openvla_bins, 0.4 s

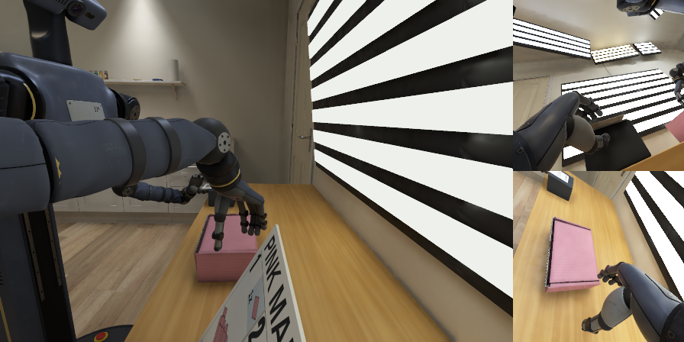R -47 134 498, -6 99 14, 52 -9 85, 84, tips 15 -3 124, 21 97 126, 4 97 125, -13 97 122, -28 98 106. L -227 65 1085, 80 15 -58, -2 98 22, 35, tips 15 -22 125, 21 -72 126, 4 -72 125, -13 -73 122, -27 -75 110. Base. Camera 376, 2 -98 -22

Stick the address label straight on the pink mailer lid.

128 128 128 128 128 128 224 128 128 128 128 128 128 128 128 128 128 128 128 128 128 128 128 127 128 128 128 128 57 128 122 128 128 136 128 128 134 128 128 134 128 128 132 128 128 128 128
